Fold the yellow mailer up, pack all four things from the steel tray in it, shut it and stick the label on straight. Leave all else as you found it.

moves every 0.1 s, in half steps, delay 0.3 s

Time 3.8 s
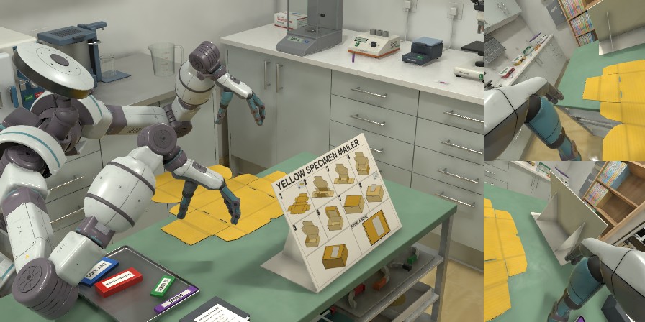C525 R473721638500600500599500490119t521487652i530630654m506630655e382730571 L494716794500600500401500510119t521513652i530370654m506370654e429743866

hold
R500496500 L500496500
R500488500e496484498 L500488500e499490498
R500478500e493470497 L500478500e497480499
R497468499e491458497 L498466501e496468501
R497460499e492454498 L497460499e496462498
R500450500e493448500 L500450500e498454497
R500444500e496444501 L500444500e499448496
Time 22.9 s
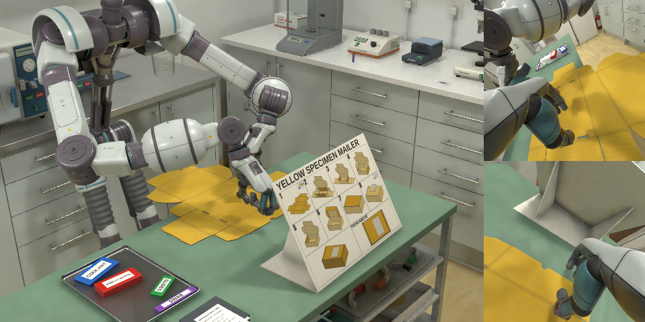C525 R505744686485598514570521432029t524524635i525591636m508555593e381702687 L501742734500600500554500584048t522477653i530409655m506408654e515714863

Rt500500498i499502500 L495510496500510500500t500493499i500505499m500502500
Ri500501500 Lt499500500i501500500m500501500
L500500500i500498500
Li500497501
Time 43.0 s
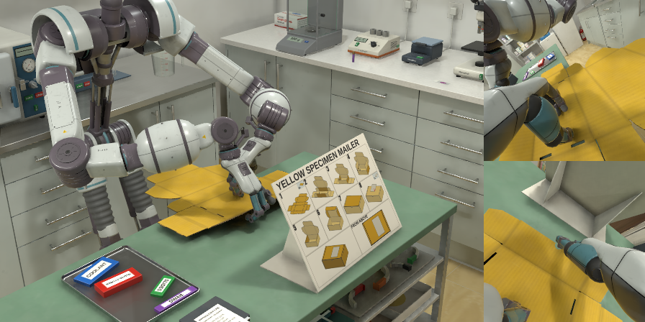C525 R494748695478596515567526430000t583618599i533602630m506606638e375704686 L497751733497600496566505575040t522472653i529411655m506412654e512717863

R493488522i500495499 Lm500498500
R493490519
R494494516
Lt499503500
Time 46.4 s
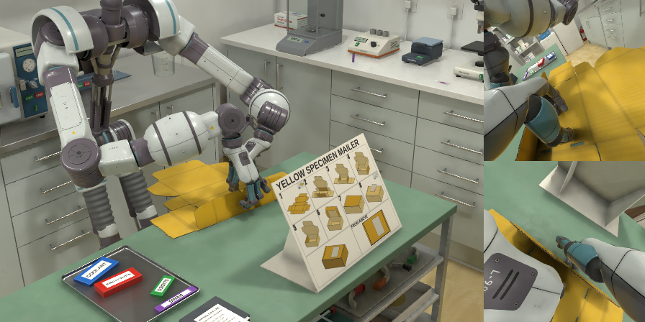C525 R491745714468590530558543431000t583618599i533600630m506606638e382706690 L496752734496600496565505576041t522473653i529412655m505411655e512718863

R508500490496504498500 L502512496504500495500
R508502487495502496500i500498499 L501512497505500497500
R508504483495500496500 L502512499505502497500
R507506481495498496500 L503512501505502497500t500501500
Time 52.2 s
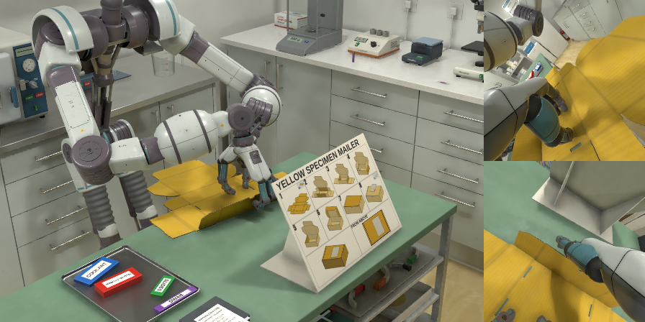C525 R501744712474593526556536426000t583618599i533601630m506606638e389705692 L491752737515597479580501560040t521473653i529413654m505411654e512718871

R484496516505500504500
R484498513505502504500
R484500516505500504500
R486502514506500506500i499497500 Li501496501
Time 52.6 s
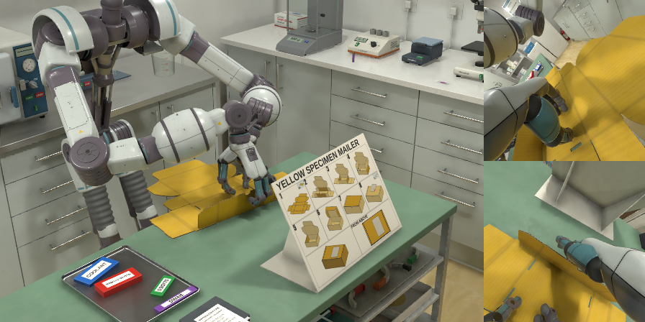C525 R497743715473592528555539427000t583618599i533602629m506606638e388706692 L491751737515597478580501560040t521473653i530412655m505411654e512717871

R484506516506500506500
R484508516506500506500m500499500
R484512516506500506500m501498500e493498497 Li500496501
R484514516507500507500e494490492
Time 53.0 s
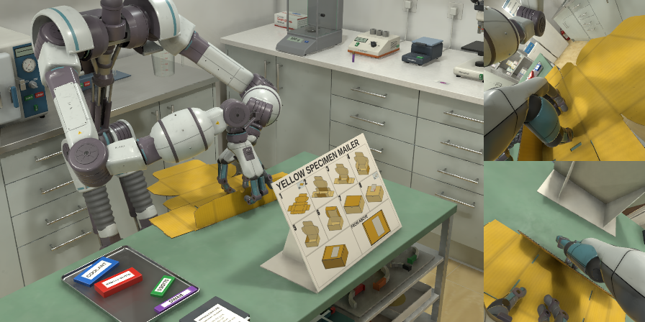C525 R494743718470590532554543428000t583618599i533601630m506607638e387707693 L491751737515597479580501560040t521473653i530412655m505411654e512717871

R487516513507500507500i501500500m500497500e495486489
R491516511508500504500i501501500m499496500e496490491
R494510506 L502514499
Ri500501500m500496501
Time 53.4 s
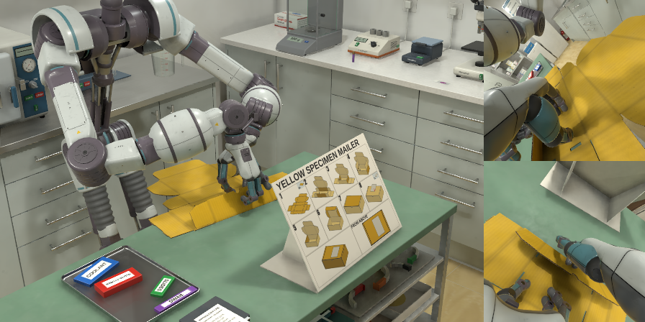C525 R491745721467588535553548430000t583618599i533599630m508607637e386706691 L491751738515597479580501560041t521473653i530412655m505411654e512717871

hold
Rm500495501
Rm500495502
Rm500494502 Li500496501
R496508508501500502500 L502514499497498495500
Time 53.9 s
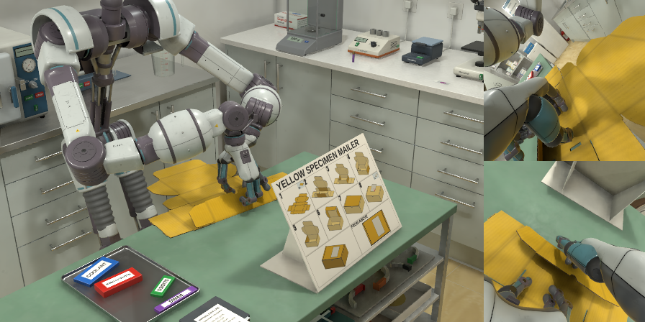C525 R491745722467587536553549430000t583618599i533600630m507607636e385705690 L491751738514597479580501559041t521473653i530412655m505411654e512717871

R494508509498500501500 L501514502493498493500
R492510513497500499500 L501514502492500491500
R490510514496500498500m499493501 L501514502492500491500
R490512514498500497500 L501514502489498491500i499496501
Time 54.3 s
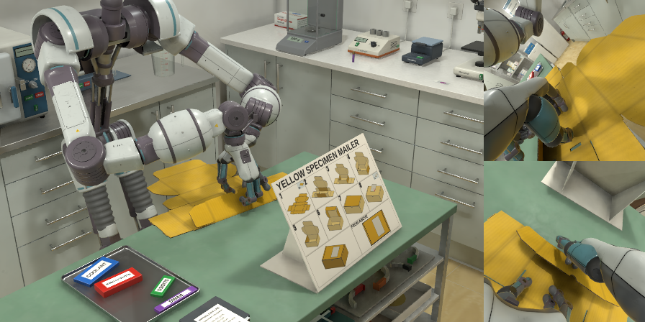C525 R491745722467588535553547430000t583618599i533600630m507607637e385705690 L491751738515596476580502560040t521473653i530412655m505411654e511718873

R490514514496500498500 L501514502489498491500
R491516516495500496500 L501512502489498491500
R491520518494500494500 L503512501492498491500
R491522516494500494500m501496502 L503512501493498493500
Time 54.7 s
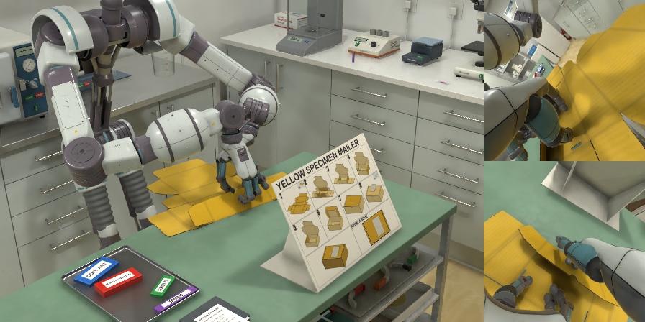C525 R490746723470590531554542428000t583618599i533600630m506605637e383705690 L491751738519593469580504559041t521473653i529411655m505411654e510719878

R489524517495500496500 L503512498496498493500i501498500
R491526516496500498500 L503512498
R491528516499500498500m501496503
R492528513500500500500m501498503 L504512499501500497500
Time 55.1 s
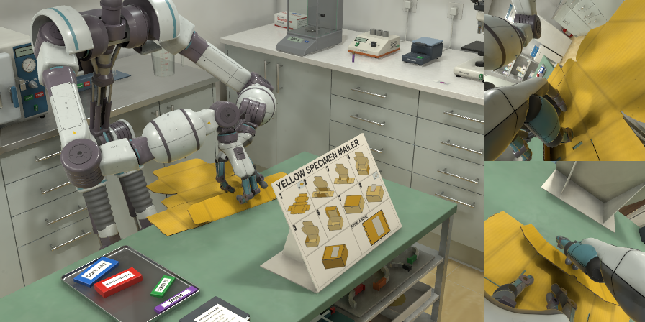C525 R489747724475594524556534425000t583618599i533600630m506604636e381707690 L491751738522590463580504559041t521473653i529411655m505411654e509719881

R492528513501500502500m501499504 Li501499501
R493528514501500502500m501499505
Rm501499506
R493526512m501500506
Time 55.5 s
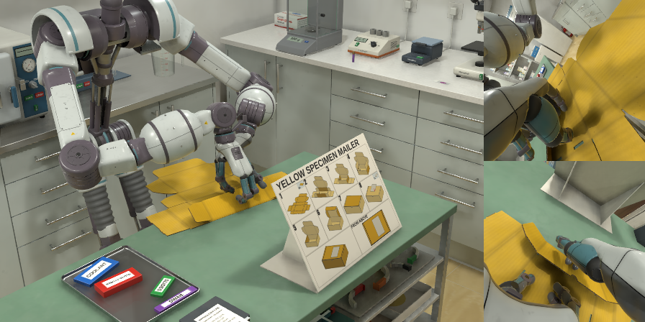C525 R489749725478595520557530423000t583618599i533600630m507603635e380707690 L491752738523590462580505559041t521473653i530411655m505411654e509719882

R493526512m501500507 Li501499500
Rm501501507
Rm501501508 Li501500500
Rm501501508
Rm501502508
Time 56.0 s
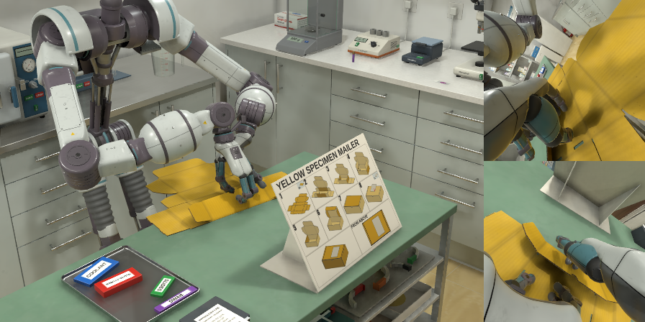C525 R488749725479596519557527422000t583618599i533600630m507604635e380708690 L491752738523590462580505559041t521473653i530411654m505411654e509719882

hold
Rm500502508 Li501501501
R495528511m500503508
R497524509
R497518507512500507500
R499508503m501503508
R502500499512502507500m501504507 Li501501500
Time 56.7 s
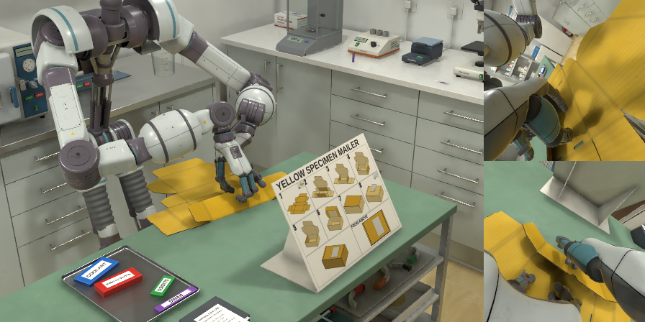C525 R488748725480596518557527422000t583618599i533600630m507604636e380708690 L490751738523590462580505559041t521473653i530411655m505411654e509719882

R505496497510502508500
R509494492m500504503e511488498
R513494487m500503501
R516492480m500502499 L504512499
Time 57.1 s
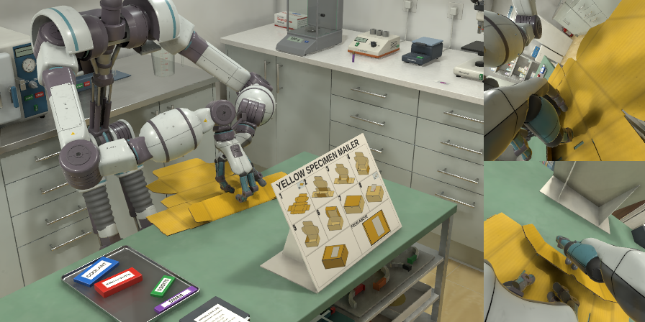C525 R489746725478595521556530423000t583618599i533600630m507605642e381707690 L491751738523590462580505559041t521473653i530411655m505411654e509719882

R517494474504500502500m500500498 Li501502500
R516498473m500499498
R514502471m500498497 Li501503499
R512506471m499498497 Li500503499
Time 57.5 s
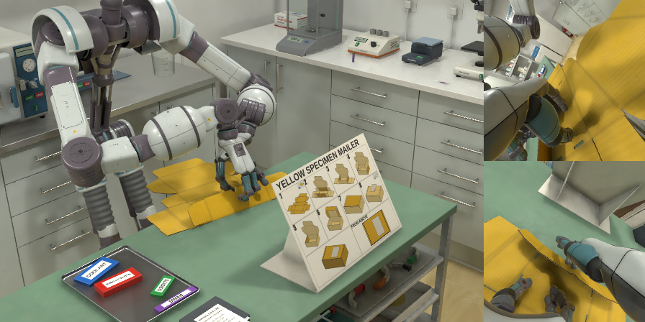C525 R491744722476594524555533423000t583618599i533600630m507609642e383704689 L491751738523590462580505559041t521473653i530411655m505411654e509719882

R509506470m499498497
R504508471
R502510470
R498514468
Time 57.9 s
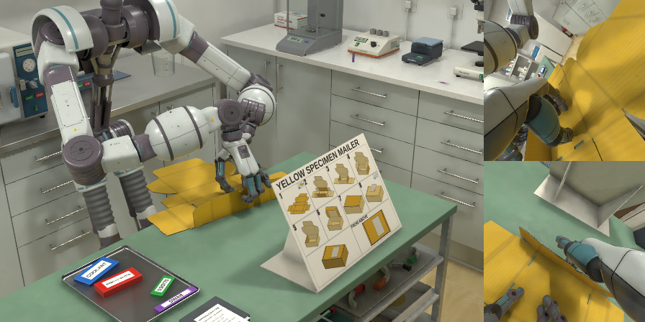C525 R493744716475594525555534424000t583618599i533601630m507606639e383703689 L491751738523590462580504559041t521473653i530411654m505411654e509719881

R494518466 Li500504500
R492520467
R494518473
R495514482
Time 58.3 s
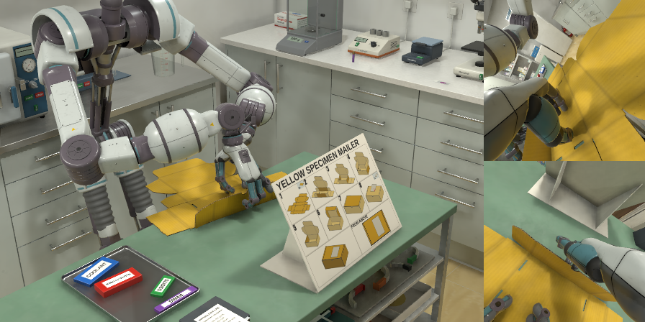C525 R493745710475594525555534424000t583618599i533601630m506605637e381702687 L491751738523590462580504559041t521473653i530411654m505411654e509719881

R499510491
hold
hold
R500502500 Li500504500
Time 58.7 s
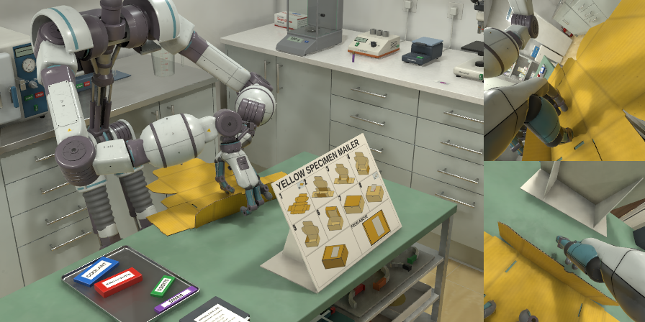C525 R492748705476594525555534424000t583618599i533601630m506605637e379703687 L491751738523590462580504559041t521473653i530412655m505411654e509719881

hold
hold
hold
hold
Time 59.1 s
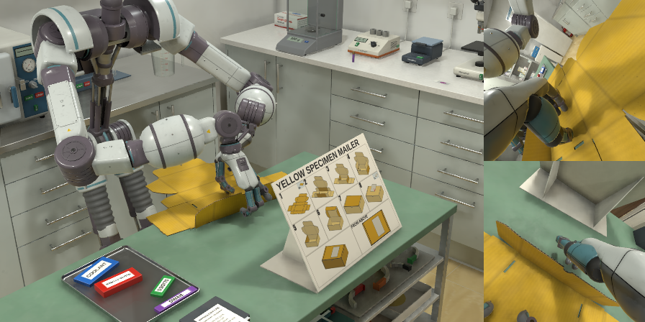C525 R492748705476594525555534424000t583618599i533601630m506605637e379703687 L491751738523590462580505559041t521473653i530412655m505411654e509719881

hold
R504504499e501494497
Li500504499
hold
R500504500
hold
Li501503500
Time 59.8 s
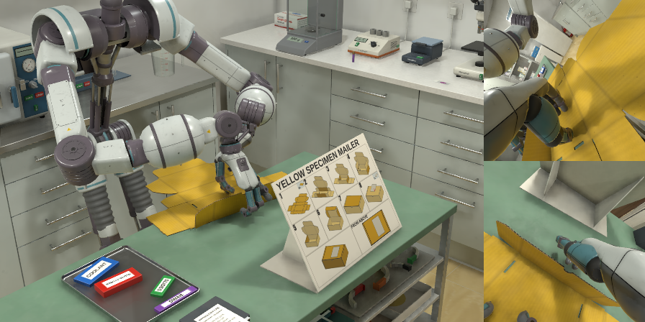C525 R492748705476594524555534424000t583618599i533601630m506605637e379702686 L491752738523590462580505559040t521473653i530412655m505411654e509719881

R497496495
R488484489
R474468479500502500500
R461454471 Li501503500
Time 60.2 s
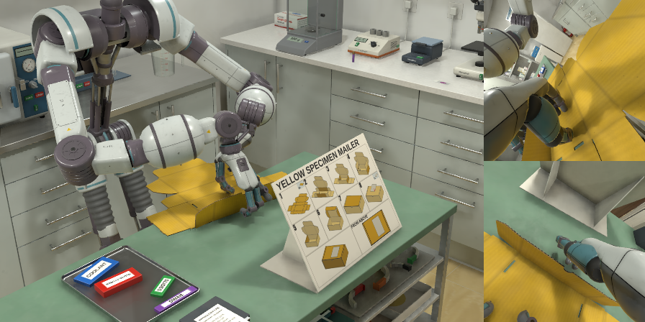C525 R492748705475594525555534424000t583618599i533601630m506605637e379702686 L491751738523590462580505559040t521473653i530412655m505411654e509719881

R452452467500502500500
R449458467
R448470472501502502500 Li500502500
R446482481
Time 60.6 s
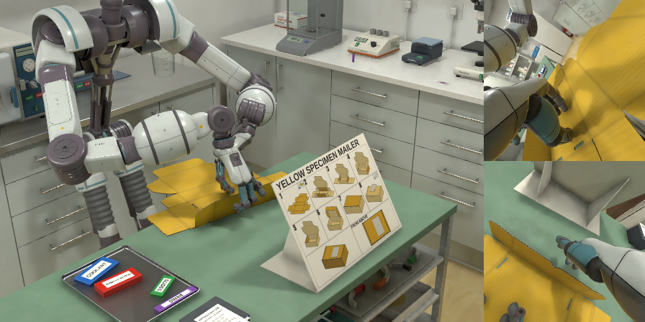C525 R485740700476594524554534423000t583618599i533601630m506605637e372699683 L491751738523590462580505559040t521473653i530412655m505411654e509719882

R443490490e444490484
R439496495e440490485
R444498499
R452500501 Li501502499
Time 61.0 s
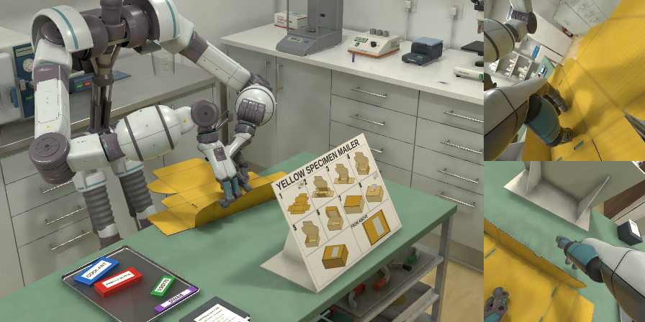C525 R473735696477594525553534423000t583618599i533601630m506605637e361697679 L491751738523590462580505559040t521473653i529412655m505411654e509719882

R469500501
R486504500 Li501501500
R497510502
R498512501
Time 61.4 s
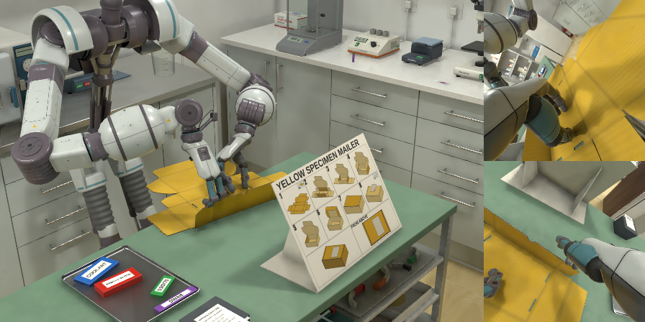C525 R463734696476594525553534422000t583618599i533601630m506605637e351696678 L491752738523590462580505559040t521473653i530412654m505411654e509719882

R499510498
hold
hold
hold
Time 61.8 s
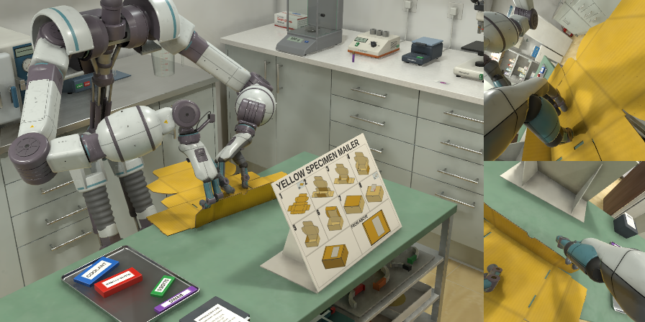C525 R463736696476594525553534423000t583618599i533601630m506605637e350696678 L491752738523590462580505559041t521473653i530412654m505411654e509719882

hold
hold
hold
R500500500
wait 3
L504504499t500502500i501498501m500498500
L504496499t500501500i501499501
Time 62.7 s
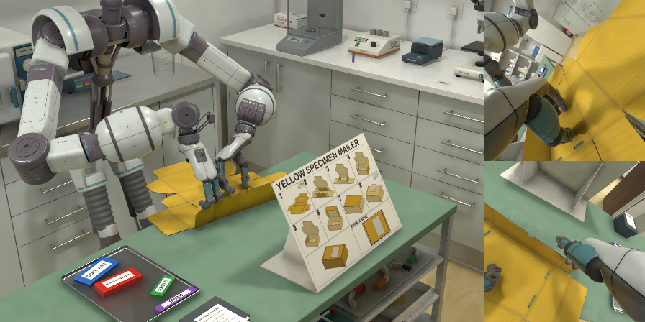C525 R462736696476594525553534423000t583618599i533601630m506605637e350696678 L491752738523590462580505559040t521473653i530412654m505411654e509719882

R502500499 L503486501t500504500i501495500m500496500
L502480499503500501500t501501500i500498500m501500500
L503480498508500504500t501504500i499496500m500497500
L507486496514502510500t500501500i499500500m500499500
L513492494522504514500t500504500i500497500m500496500
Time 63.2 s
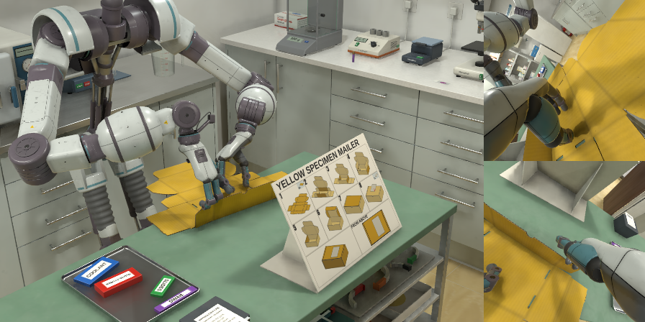C525 R463736696476594525553534423000t583618599i533601630m506605637e350696678 L491749738523590463580504559047t521475653i531408655m506408654e510718881

L519494489527504518500t500501500i500500499m500499500
L522496486531506521500t500504500i500496500m500497500
L522496486532506522500t500501500i500499500m500499500
L522496486532506522500t500504500i500496500m500496500
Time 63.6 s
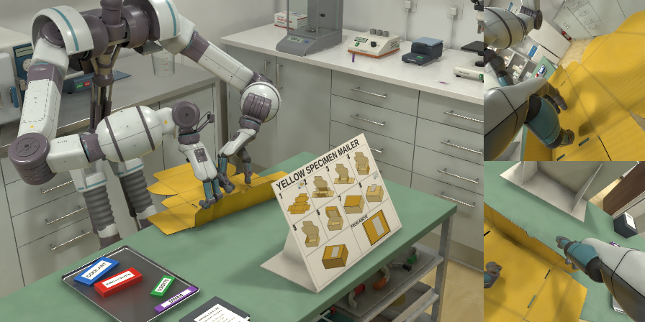C525 R463736696476594525553534423000t583618599i533601630m506605637e350696678 L493747737514596475581503558052t521478653i530406655m506406655e513716873

L522498486531504521500t500501500i500499500m500499500
L519500485531504521500t500504500i500496500m500496500
L519502485532504522500t500501500i500499500m500499500
L519504485532504522500t500504500i500496500m500496500
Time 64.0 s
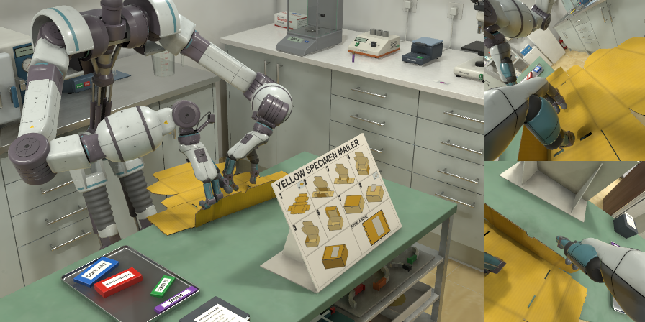C525 R463736696476594525553534423000t583618599i533601630m506605637e350696678 L497746735499600495583504555058t521481653i530403655m506403655e516712858

L518504483532502522500t500501500i500499500m500499500
L516508484532502522500t500504500i500496500m500496500
L514508486529504522500t500501500i500499500m500499500
L512510489527504518500t500504500i500496500m500496500
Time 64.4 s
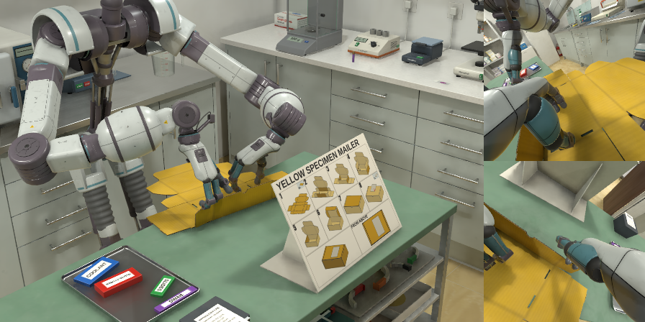C525 R463736696476594525553534423000t583618599i533601630m506605637e350696678 L500747733483597517584505554064t521484653i530400655m506400655e516710844

L509508492522502514500t500507500i500493500m500494500e496486450
L504510495513500508500t500509500i500491500m500492500
L502512499
L500514500
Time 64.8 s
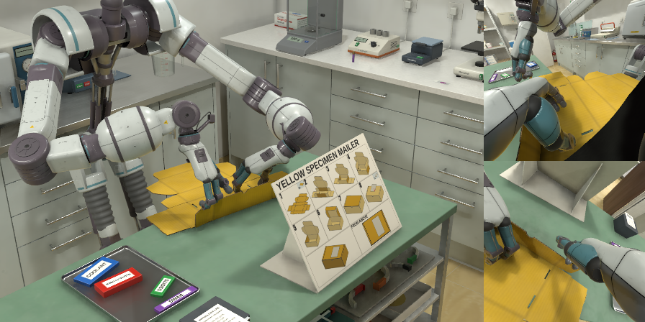C525 R463736696476594525553534423000t583618599i533601630m506605637e350696678 L502748732470589534584507554072t521488654i530395655m506395655e515707831

L502514499
L502516499
L502516499
L500514500
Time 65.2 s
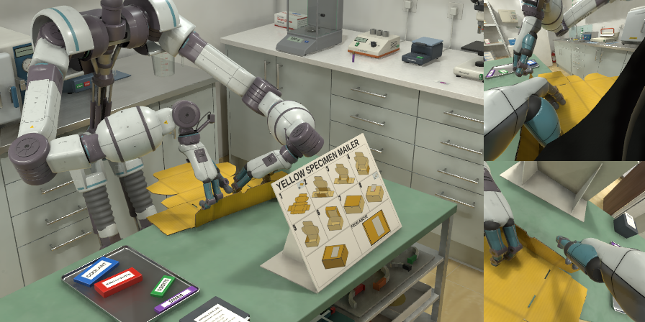C525 R463736696476594525553534423000t583618599i533601630m506605637e350696678 L502751731469588536584507554084t521494654i530389655m506390655e514708829

L500514500
Lm499499500
hold
L499514503
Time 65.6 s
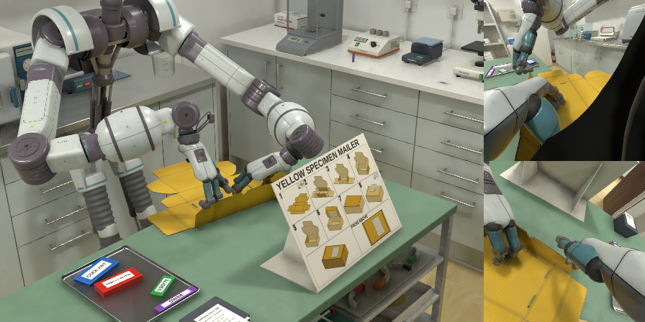C525 R462736696476594525553534423000t583618599i533601630m506605637e350696678 L502751731470588536584507554085t523495654i530389655m507390654e514707829

Lt497500500m498499501
Lt497500499
R507498493 Lt496500499
R517494479
R523490466 Lt496500500m498498501
R523490458
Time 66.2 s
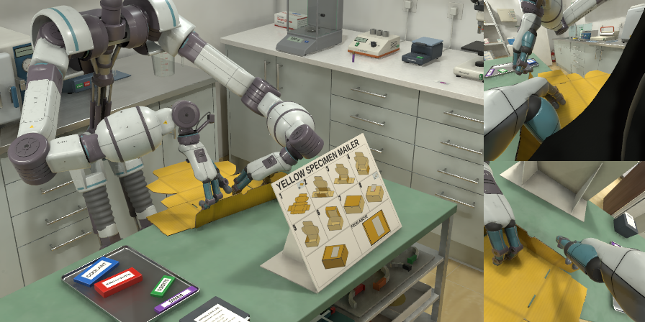C525 R462736696476594525553534423000t583618599i533601630m506605637e350696678 L502751731470588536584507554085t523495653i530389655m507390654e514708829

R513494462500496500500 Lt496500500
R500498471501488497500
R486502478501478497500
R476504478501472497500 Lt495501500m498498501
